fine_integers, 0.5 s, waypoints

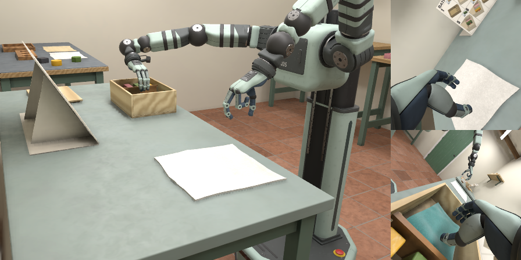R 587 -313 80, 0 29 -96, -2 96 29, 45, tips 13 10 105, 18 68 105, 3 68 105, -11 68 102. L 519 264 134, 0 0 -100, -100 9 0, 50, tips 12 -8 105, 20 -71 105, 5 -71 105, -8 -34 56. Base. Camera 1055 1048 423, -43 -84 -34, -89 45 2
58695,-31346,7989,-379,31071,4611,4495,1270,1048,10470,1751,6801,10521,299,6805,10547,-1054,6847,10235,51912,26363,13415,-21208,23158,-24,5032,1247,-780,10458,2009,-7089,10521,514,-7055,10526,-811,-3367,5550,0,0,0

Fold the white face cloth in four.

59686,-29356,15029,4471,30964,1069,4535,1276,1053,10474,1776,6852,10546,306,6835,10573,-1050,6854,10231,51921,26380,13406,-21214,23164,-33,5024,1295,-732,10387,2013,-7082,10524,498,-7119,10544,-813,-3442,5530,-4,2,1
